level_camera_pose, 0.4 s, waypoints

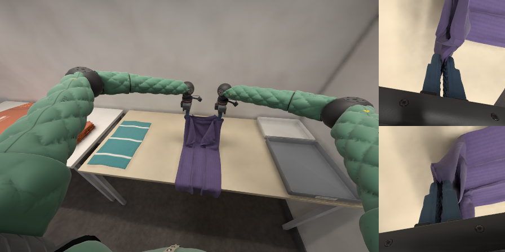R 214 556 715, -1 100 -5, -12 -5 -99, 5. L -14 555 743, 0 100 -5, -14 -5 -99, 6. Base. Camera 820, 0 66 75, 100 0 0
R554639429499600495488495401005 L496639436500600495486495401006 B500500500

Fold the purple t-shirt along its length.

R555644436499600490488490401004 L497643444499600490486490401007
